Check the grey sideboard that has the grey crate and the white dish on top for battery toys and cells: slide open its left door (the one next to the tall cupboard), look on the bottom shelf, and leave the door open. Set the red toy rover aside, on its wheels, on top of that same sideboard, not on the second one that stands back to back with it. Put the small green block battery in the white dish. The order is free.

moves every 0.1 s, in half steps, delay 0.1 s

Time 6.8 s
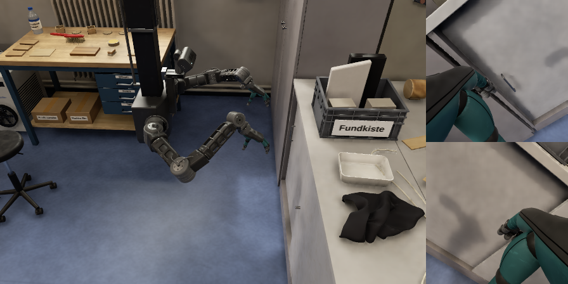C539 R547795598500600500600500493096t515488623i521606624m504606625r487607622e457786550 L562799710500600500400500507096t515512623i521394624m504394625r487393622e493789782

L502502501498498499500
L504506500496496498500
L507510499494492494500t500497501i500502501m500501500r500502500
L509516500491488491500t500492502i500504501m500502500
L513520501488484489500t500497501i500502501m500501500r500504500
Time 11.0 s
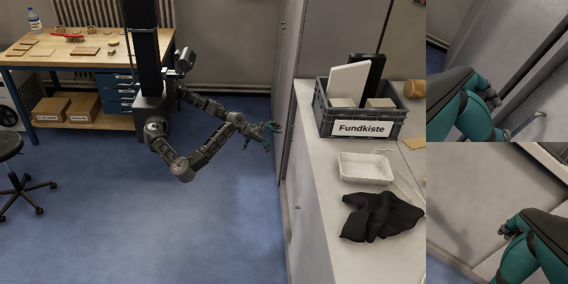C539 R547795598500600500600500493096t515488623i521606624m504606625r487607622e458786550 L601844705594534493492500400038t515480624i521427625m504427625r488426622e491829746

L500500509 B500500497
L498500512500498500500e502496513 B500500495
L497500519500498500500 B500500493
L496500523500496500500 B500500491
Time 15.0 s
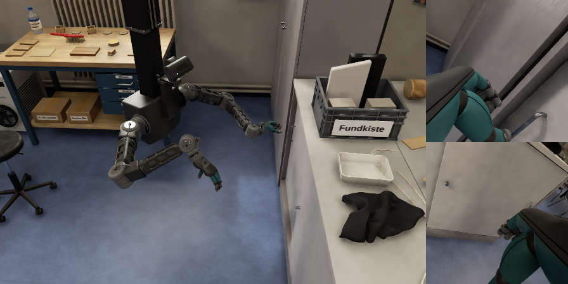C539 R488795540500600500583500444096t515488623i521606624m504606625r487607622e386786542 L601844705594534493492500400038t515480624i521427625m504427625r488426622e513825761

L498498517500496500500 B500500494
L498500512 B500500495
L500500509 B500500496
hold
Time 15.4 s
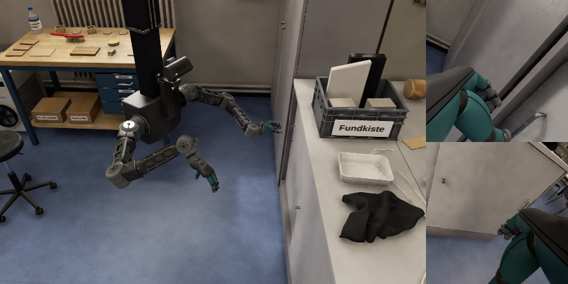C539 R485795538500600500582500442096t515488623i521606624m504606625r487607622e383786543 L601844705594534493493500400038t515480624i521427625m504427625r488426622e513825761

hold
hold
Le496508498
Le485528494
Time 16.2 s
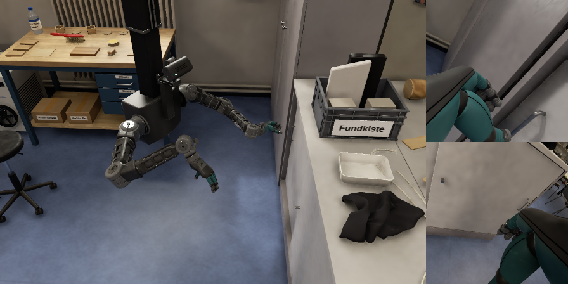C539 R484795538500600500582500442096t515488623i521606624m504606625r487607622e383786543 L601845704593535493492499400038t515480624i521427625m504427625r488426622e509833759

Le458556468
Le457556462
L500500500e455554457
Le455552450
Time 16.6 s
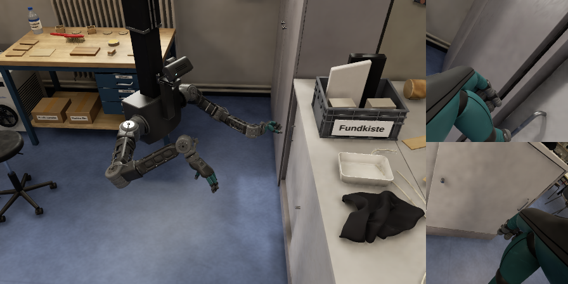C539 R485795538500600500582500442096t515488623i521606624m504606625r487607622e383786543 L601845705593535493492499400038t515480624i521427625m504427625r488426622e500845752

Le455548445
Le453544440
Le456536439
L500500500
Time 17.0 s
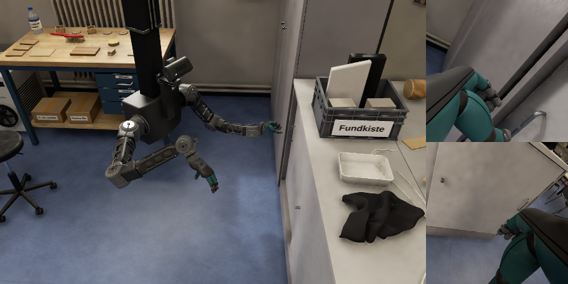C539 R485795538500600500582500442096t515488623i521606624m504606625r487607622e383786543 L601845705593535493492499400038t515480624i521427625m504427625r488426622e491855741

hold
L501500503
hold
hold
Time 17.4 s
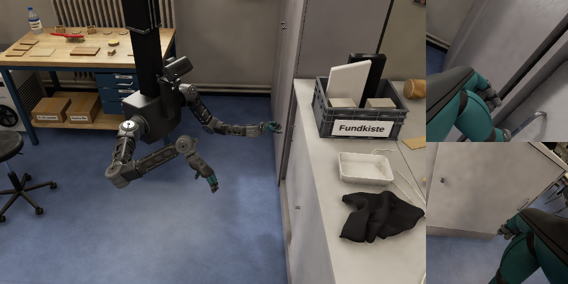C539 R485795538500600500582500442096t515488623i521606624m504606625r487607622e383786543 L601845705594535493493500400038t515480624i521427625m504427625r488426622e488857737

L498500499
L499500502 B500500499
L499500506 B500500498
L500500509500498500500 B500500497
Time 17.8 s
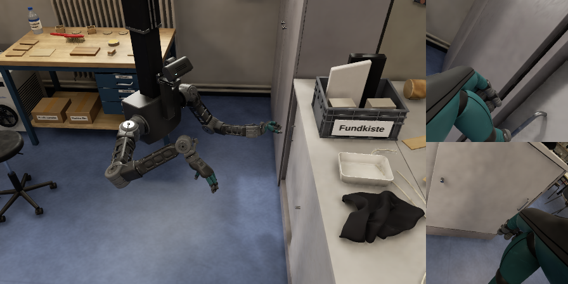C539 R484795538500600500581500442096t515488623i521606624m504606625r487607622e382786543 L601845705594534493492500400038t515480624i521427625m504427625r488426622e488857737

L499500511 B500500496
L497500514500498500500 B500500494
L498500517500498500500 B500500493
L497500521500496500500 B500500492
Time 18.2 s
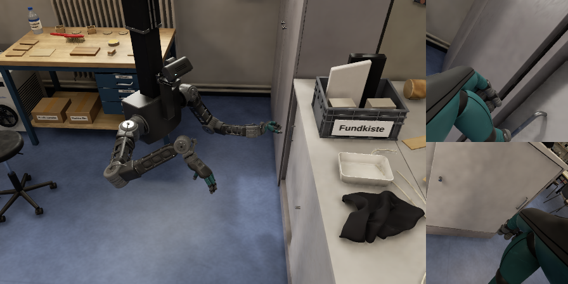C539 R482795537500600500581500441096t515488623i521606624m504606625r487607622e381786543 L601845705594535493492500400038t515480624i521427625m504427625r488426622e488858737

L497498526500496500500 B500500491
L496498528500496500500 B500500490
L495500529500496500500 B500500489
L495502534500494500500 B500500488
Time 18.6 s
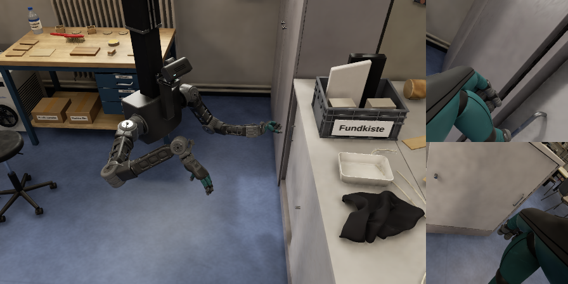C539 R478795535500600500579500439096t515488623i521606624m504606625r487607622e377786544 L601845705594535493492499400038t515480624i521427625m504427625r488426622e488858737

L494500536500494500500 B500500486
L495500538500494500500 B500500485
L494500540500494500500 B500500485
L493500542500494500500 B500500484
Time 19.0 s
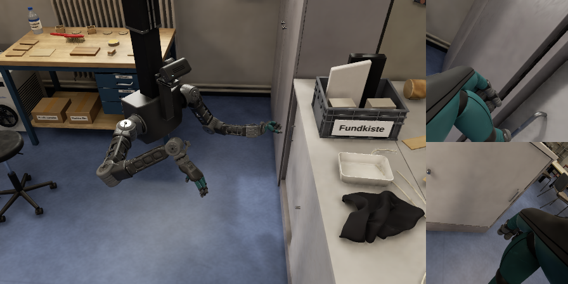C539 R472795532500600500576500435096t515488623i521606624m504606625r487607622e372786545 L601845705594535493492499400038t515480624i521427625m504427625r488426622e488858737

L493500546500492500500 B500500483
L494500549500492500500 B500500482
L494500549500492500500 B500500481
L493500551500492500500e487498527 B500500480
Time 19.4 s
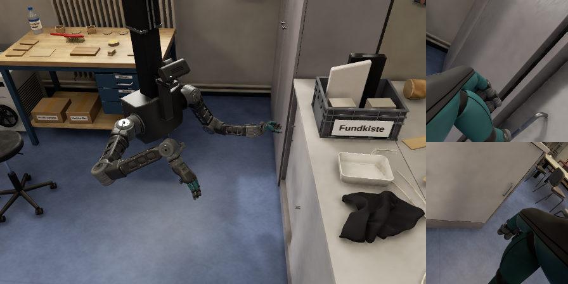C539 R465795529500600500573500432096t515488623i521606624m504606625r487607622e365786547 L601845705594535493493499400038t515480624i521427625m504427625r488426622e488858737

L491500554500492500500e488498530 B500500479
L491500557500490500500e485498528 B500500479
L490500559500490500500e484500525 B500500478
L490500559500490500500e481498526 B500500477
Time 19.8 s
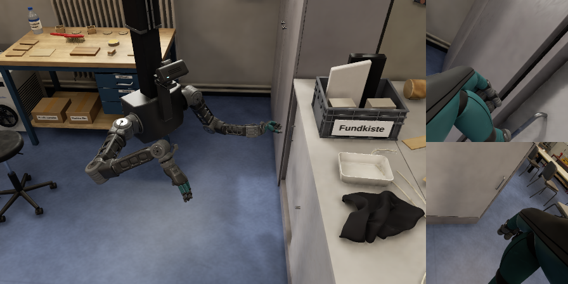C539 R455795526500600500569500427096t515488623i521606624m504606625r487607622e357786550 L601845705594534493493499400038t515480624i521427625m504427625r488426622e489858738

L490502560500490500500e481498526 B500500477
L489500562500490500500 B500500476
L490500563500490500500 B500500476
L490500563500490500500 B500500475
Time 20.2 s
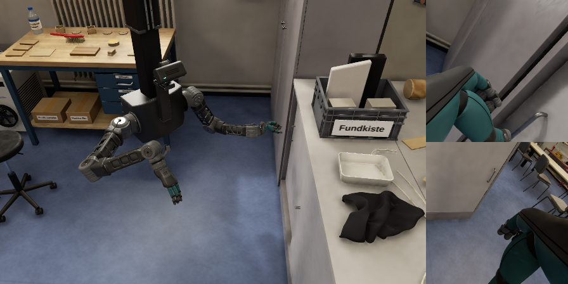C539 R444795523500600500563500423096t515488623i521606624m504606625r487607622e348786554 L601845705594535493493499400038t515480624i521427625m504427625r488426622e489858738

L489500565500490500500e479496530 B500500475
L488500567500490500500e480494532 B500500475
L490500568500490500500e479496530 B500500475
L490500568500490500500e478498524 B500500474
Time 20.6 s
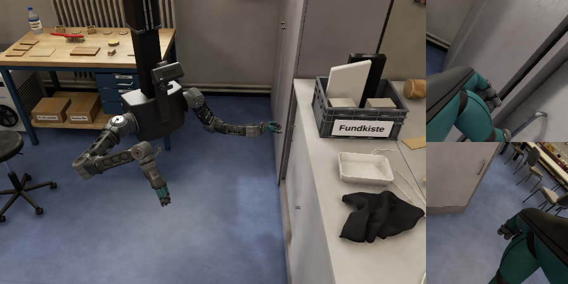C539 R433795521500600500558500418096t515488623i521606624m504606625r487607622e339786559 L601845705594535493492499400038t515480624i521427625m504427625r488426622e489857738

L490500568500490500500e476496523 B500500474
L488500567500490500500e475494525 B500500474
L488500567500488500500e476494523 B500500474
L490500568500488500500e476496523 B500500474
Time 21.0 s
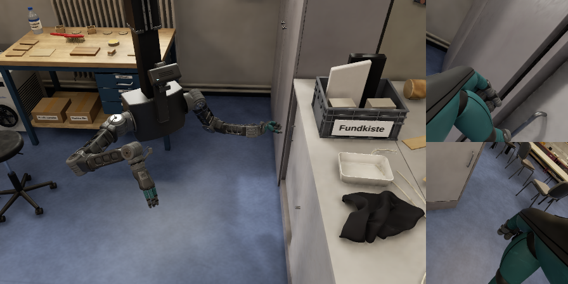C539 R420795519500600500551500414096t515488623i521606624m504606625r487607622e330786564 L601845705594535492492499400038t515480624i521427625m504427625r488426622e488856738

L490500568500490500500e474496522 B500500475
L488500567502490501500e474496522 B500500475
L488500567502490501500e474496522 B500500475
L489500565500490500500e475494520 B500500475
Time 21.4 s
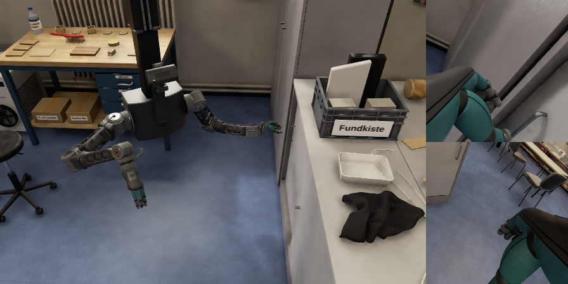C539 R408795519500600500545500410096t515488623i521606624m504606625r487607622e322786570 L601845705593535493492500400038t515480624i521427625m504427625r488426622e487855737

L489500565500490500500e475494520 B500500475
L490500563501490498500e476494519 B500500475
L491500561501490498500e476494519 B500500476
L491500561500490500500e477494517 B500500477
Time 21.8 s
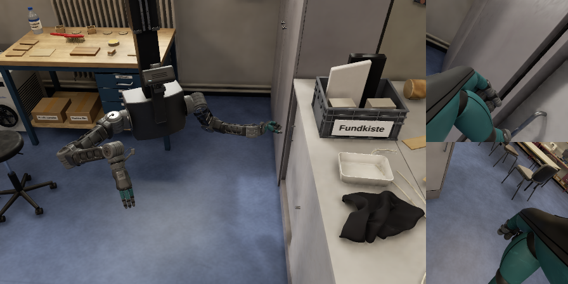C539 R396795519500600500538500407096t515488623i521606624m504606625r487607622e314786577 L601845705594534492492500400038t515480624i521427625m504427625r488426622e485854736

L491500561500490500500e477494517 B500500477
L490500559500490500500e477494517 B500500477
L490500556500490500500e477494517 B500500478
L491500554500492500500e478494515 B500500479
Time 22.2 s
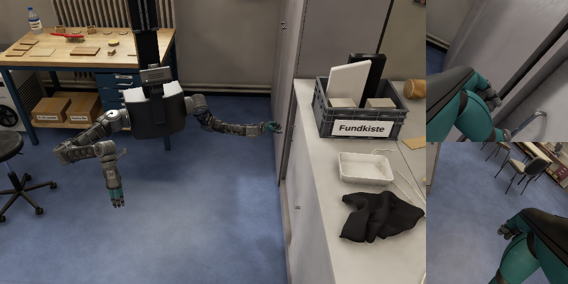C539 R385795520500600500532500405096t515488623i521606624m504606625r487607622e307786584 L601845705594535493492500400038t515480624i521427625m504427625r488426622e484853734

L493500553500492500500e478494515 B500500480
L493500551500492500500e479494513 B500500481
L494500549500492500500e482494513 B500500481
L493500546500492500500e482496513 B500500482
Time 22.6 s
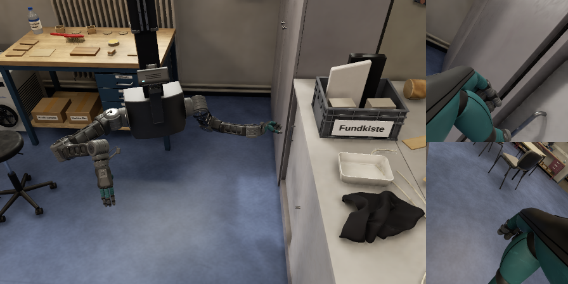C539 R376795522500600500526500403096t515488623i521606624m504606625r487607622e301786590 L601845705594534493492500400038t515480624i521427625m504427625r488426622e483852733

L494500545500494500500e483494511 B500500483
L493500542500494500500e483494511 B500500484
L494500540500494500500e485494510 B500500485
L494500536500494500500e486496508 B500500486
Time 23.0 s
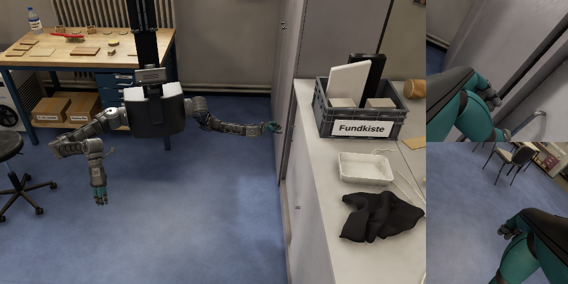C539 R368795524500600500521500402096t515488623i521606624m504606625r487607622e297786596 L601845704594535492492499400038t515480624i521427625m504427625r488426622e482850732

L495500534500494500500e489496508 B500500487
L497500530500494500500e489496508 B500500488
L496500528500496500500 B500500489
L497500526500496500500 B500500491
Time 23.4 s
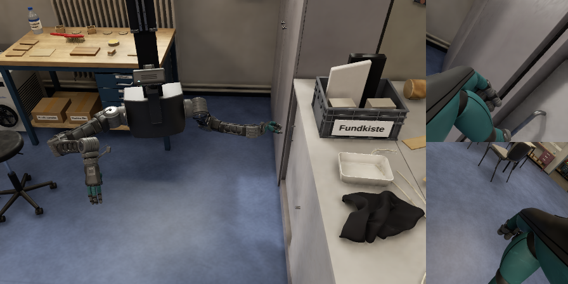C539 R362795525500600500517500402096t515488623i521606624m504606625r487607622e293786600 L601845704594535493492500400038t515480624i521427625m504427625r488426622e481849731

L496500523 B500500492
L497500519500498500500 B500500493
L498500515500498500500 B500500493
L498500512500496500500 B500500495
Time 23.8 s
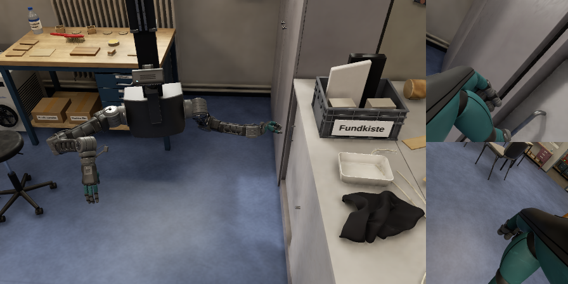C539 R359795526500600500515500401096t515488623i521606624m504606625r487607622e291786603 L601845704594535492492499400038t515480624i521427625m504427625r488426622e480849730

L499500511 B500500496
hold
L501500503 B500500498
hold
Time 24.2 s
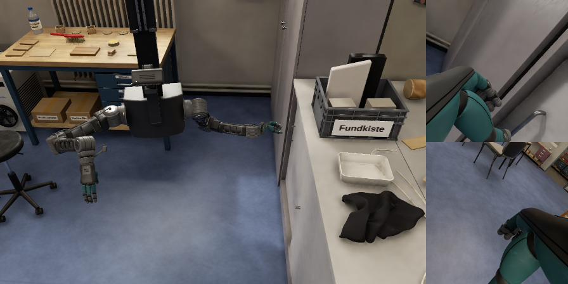C539 R357795527500600500514500401096t515488623i521606624m504606625r487607622e291786604 L601845704594535493492499400038t515480624i521427625m504427625r488426622e480849729

L499500502
hold
hold
hold
L504502500
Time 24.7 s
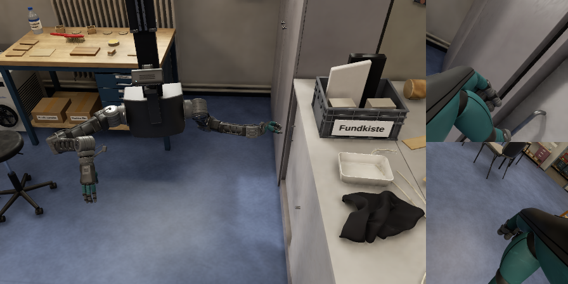C539 R357795527500600500514500401096t515488623i521606624m504606625r487607622e290786605 L601845704594535492492499400038t515480624i521427625m504427625r488426622e480849729

L513504501
L528508499
L540510497
L549514498e540500490
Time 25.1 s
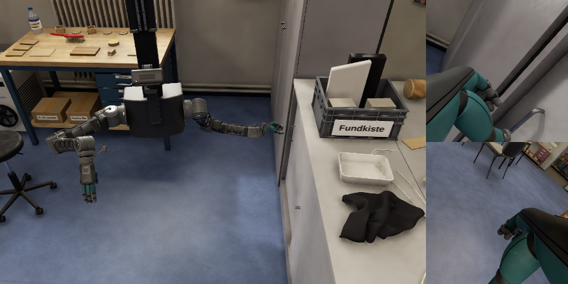C539 R357795527500600500514500401096t515488623i521606624m504606625r487607622e290786604 L605846704593535492492499400038t515480624i521427625m504427625r488426622e482849729

L551516498e543498489
L548516499e539498487
L542514498e533500486
L529510498501498498500e524500490
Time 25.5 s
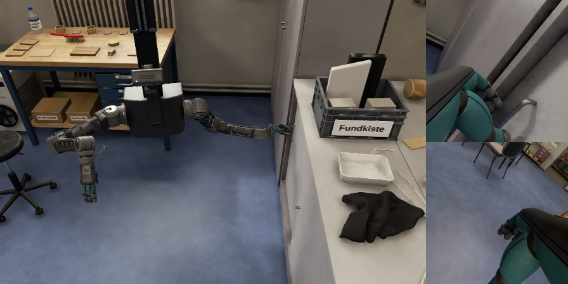C539 R357795527500600500514500401096t515488623i521606624m504606625r487607622e290786604 L615849704594534492492499400038t515480624i521427625m504427625r488426622e490849726

L517506498
L507502499500500500500
hold
hold
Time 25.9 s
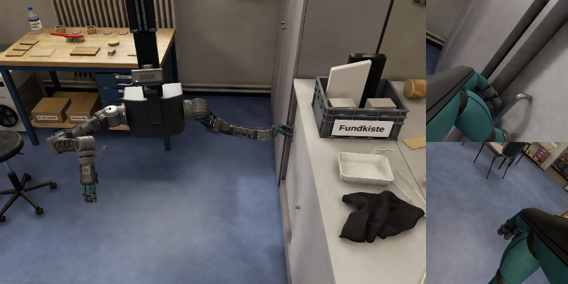C539 R357795527500600500514500401096t515488623i521606624m504606625r487607622e290786604 L619850703594534493493500400038t515480624i521427625m504427625r488426622e494849724

Lt500496500i500504500m500505500r500505500
hold
Lt500496500i500505500m500505500r500505500
Lt500496500i500505500m500505500r500505500
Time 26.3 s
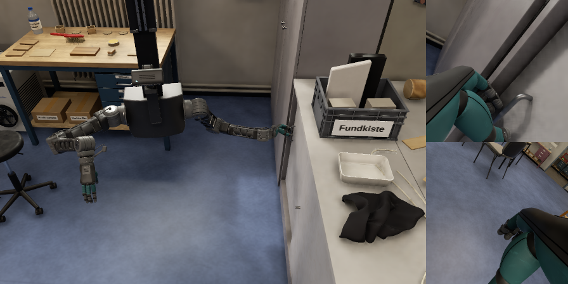C539 R357795527500600500514500401096t515488623i521606624m504606625r487607622e290786604 L619850703594534493493500400031t515477624i521430625m504431625r488430622e494849724

Lm500505500r500505500
Lt500496500i500505500m500505500r500505500
Lt499496500i500505500m500505500r500505500
Lt499496500i500505500m500505500r500505500
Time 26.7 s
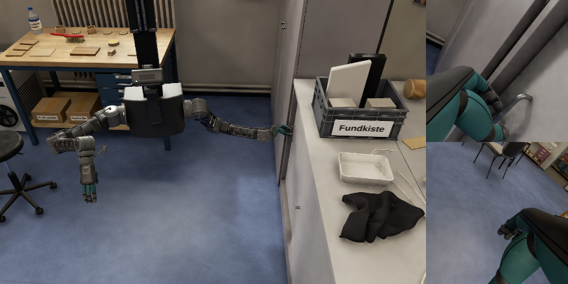C539 R357795527500600500514500401096t515488623i521606624m504606625r487607622e290786604 L619850703594534493493500400022t516473624i521436625m504437625r488436622e494849724

Lt500496500i500505500m500505500r500505500
Lt500496500i500505500m500505500r500505500
Lt500496500i500505500m500505500r500505500
Lt500496500i500505500m500505500r500505500
